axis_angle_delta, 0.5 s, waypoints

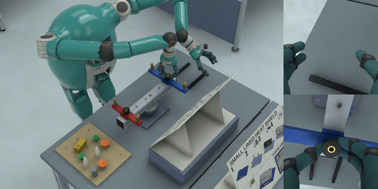R 465 180 153, 0 -1 -100, -94 -33 0, 23, tips 0 -21 145, 12 19 146, -12 20 147. L 541 429 101, 70 26 -67, 35 -94 -1, 90, tips 0 54 146, 12 -53 147, -12 -53 146. Base. Camera 1474 -882 1560, -52 45 -73, 68 74 -3

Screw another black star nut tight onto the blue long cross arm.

right position: 0.0 0.0 0.0; rotation: 0.00 -0.01 -1.00 58.7; gripper: 0.9; thumb: 0.0 3.6 -2.1; index: 0.0 -2.8 -1.4; middle: 0.0 -3.1 -1.5
left position: 0.0 0.0 0.0; gripper: 9.0; thumb: 0.0 0.0 0.0; index: 0.0 0.0 0.0; middle: 0.0 0.0 0.1
base: 0.0 0.0 0.0
